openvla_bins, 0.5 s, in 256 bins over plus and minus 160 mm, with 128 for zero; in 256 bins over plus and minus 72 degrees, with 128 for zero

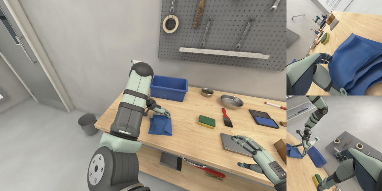R 358 212 416, -20 7 98, -18 -98 3, 81, tips 13 -10 103, 18 89 104, 3 90 105, -11 90 102. L 115 156 747, 8 79 61, -100 6 6, 81, tips 13 22 97, 18 -98 98, 3 -101 99, -11 -99 97. Camera 584, 0 -80 -60

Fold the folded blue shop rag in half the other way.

128 128 128 128 128 128 255 128 128 128 128 128 128 128 128 128 128 128 128 123 126 127 128 129 127 250 128 121 130 128 133 130 128 131 129 128 130 129
